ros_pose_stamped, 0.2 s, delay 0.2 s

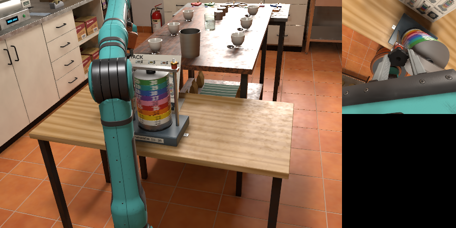R 478 436 370, 0 0 -100, 93 -37 0, 41. Base. Camera -422 -680 876, 62 61 -49, 67 -74 -6
pose: {position: {x: 0.4781, y: 0.4362, z: 0.3698}, orientation: {x: 0.828, y: 0.561, z: 0.001, w: 0.000}}
gripper: {position: 0.0413}
base: {forward: 0.0000, left: 0.0000, turn_left: 0.000}

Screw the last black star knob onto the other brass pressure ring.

pose: {position: {x: 0.4779, y: 0.4368, z: 0.3704}, orientation: {x: 0.833, y: 0.554, z: 0.001, w: 0.000}}
gripper: {position: 0.0583}
base: {forward: 0.0000, left: -0.0001, turn_left: 0.000}
